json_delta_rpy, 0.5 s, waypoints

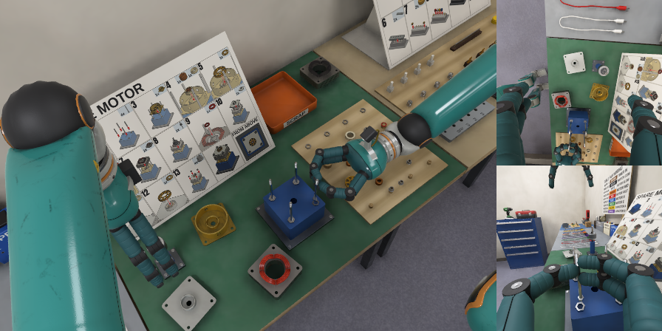R 487 -70 128, 36 93 -3, 93 -36 0, 0, tips 0 -9 130, 12 6 130, -12 6 130. L 582 225 298, 0 0 -100, 97 -23 0, 126, tips 0 75 145, 12 -74 147, -12 -74 147. Base. Camera 277 262 778, 44 -36 -82, -75 -65 -11

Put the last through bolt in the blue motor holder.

{"right": {"position": {"x": -2.8, "y": 0.0, "z": -10.1}, "rotation": {"roll": -0.6, "pitch": 1.8, "yaw": 14.3}, "thumb": {"thumb_x": 0.0, "thumb_y": 9.0, "thumb_z": -7.0}, "index": {"index_x": 0.0, "index_y": -5.0, "index_z": -2.7}, "middle": {"middle_x": 0.0, "middle_y": -5.4, "middle_z": -2.5}}, "left": {"position": {"x": 0.5, "y": 0.0, "z": -0.2}}}
